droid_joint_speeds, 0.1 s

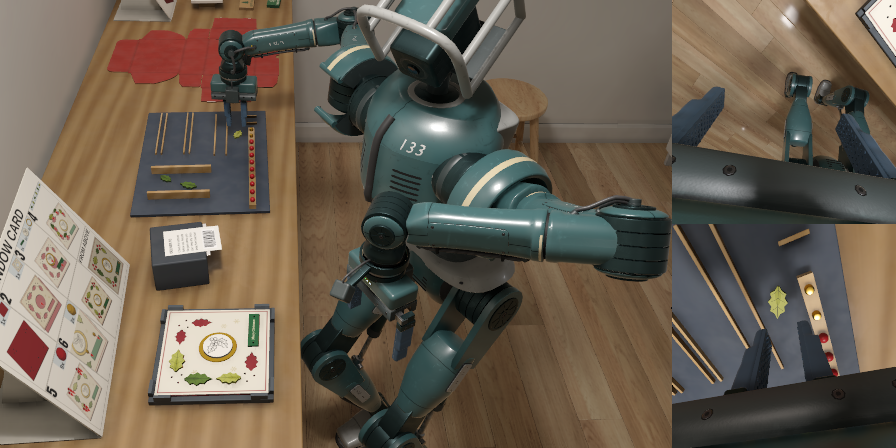R joints 96 129 -105 102 -95 81 -83, 126 -628 66, 0 2 -100, -83 56 1, 27. L joints -19 123 34 129 -58 79 -129, 323 262 260, 0 0 -100, 0 -100 0, 110. Torso joints 373. Base. Camera 794 830 1084, -43 -63 -65, -84 53 4

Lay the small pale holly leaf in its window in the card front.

[0.01, -0.03, -0.18, -0.13, -0.01, -0.18, -0.09, 0.75, 0.00, 0.00, 0.00, 0.00, 0.00, 0.00, 0.00, 0.00, 0.000, 0.000, 0.000, 0.00]
